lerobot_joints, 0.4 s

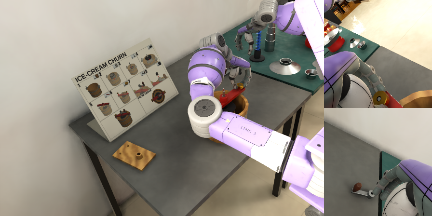R joints 136 47 -77 84 -115 86 -131, 661 -270 961, 0 0 -100, 97 -26 0, 47, tips 15 16 124, 24 77 125, 7 78 125, -10 40 66. L joints 132 17 -75 75 117 -82 -47, 526 -57 941, 0 0 -100, 30 96 0, 18, tips 16 -30 124, 24 -64 125, 6 -63 125, -10 -43 56. Torso joints 249. Base. Camera -19 678 1557, 66 -44 -61, -64 -76 -14
{"right_j1.pos": 135.6, "right_j2.pos": 47.3, "right_j3.pos": -77.3, "right_j4.pos": 84.3, "right_j5.pos": -114.8, "right_j6.pos": 86.0, "right_j7.pos": -130.6, "right_grip.pos": 49, "right_thumb_x.pos": 15.1, "right_thumb_y.pos": 15.7, "right_thumb_z.pos": 124.1, "right_index_x.pos": 24.1, "right_index_y.pos": 77.1, "right_index_z.pos": 125.0, "right_middle_x.pos": 6.6, "right_middle_y.pos": 77.8, "right_middle_z.pos": 125.2, "right_ring_x.pos": -10.2, "right_ring_y.pos": 40.1, "right_ring_z.pos": 66.0, "left_j1.pos": 131.9, "left_j2.pos": 16.9, "left_j3.pos": -74.8, "left_j4.pos": 74.7, "left_j5.pos": 117.4, "left_j6.pos": -82.0, "left_j7.pos": -46.5, "left_grip.pos": 19, "left_thumb_x.pos": 15.5, "left_thumb_y.pos": -30.2, "left_thumb_z.pos": 123.7, "left_index_x.pos": 24.1, "left_index_y.pos": -64.0, "left_index_z.pos": 124.7, "left_middle_x.pos": 5.9, "left_middle_y.pos": -63.2, "left_middle_z.pos": 124.7, "left_ring_x.pos": -9.9, "left_ring_y.pos": -42.7, "left_ring_z.pos": 55.9, "t1.pos": 249.2, "forward.pos": 0.0, "left.pos": 0.0, "turn_left.pos": 0.0}

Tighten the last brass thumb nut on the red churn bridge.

{"right_j1.pos": 135.6, "right_j2.pos": 47.3, "right_j3.pos": -77.2, "right_j4.pos": 84.4, "right_j5.pos": -114.8, "right_j6.pos": 86.0, "right_j7.pos": -130.5, "right_grip.pos": 49, "right_thumb_x.pos": 15.2, "right_thumb_y.pos": 15.8, "right_thumb_z.pos": 124.1, "right_index_x.pos": 24.1, "right_index_y.pos": 76.7, "right_index_z.pos": 124.9, "right_middle_x.pos": 6.6, "right_middle_y.pos": 77.9, "right_middle_z.pos": 125.2, "right_ring_x.pos": -10.2, "right_ring_y.pos": 40.1, "right_ring_z.pos": 66.1, "left_j1.pos": 131.7, "left_j2.pos": 16.2, "left_j3.pos": -74.4, "left_j4.pos": 73.5, "left_j5.pos": 118.0, "left_j6.pos": -83.5, "left_j7.pos": -49.0, "left_grip.pos": 4, "left_thumb_x.pos": 16.8, "left_thumb_y.pos": -62.0, "left_thumb_z.pos": 109.7, "left_index_x.pos": 21.4, "left_index_y.pos": -47.4, "left_index_z.pos": 118.9, "left_middle_x.pos": 5.5, "left_middle_y.pos": -49.2, "left_middle_z.pos": 118.4, "left_ring_x.pos": -9.9, "left_ring_y.pos": -42.2, "left_ring_z.pos": 56.0, "t1.pos": 249.2, "forward.pos": 0.2, "left.pos": 0.0, "turn_left.pos": 0.0}
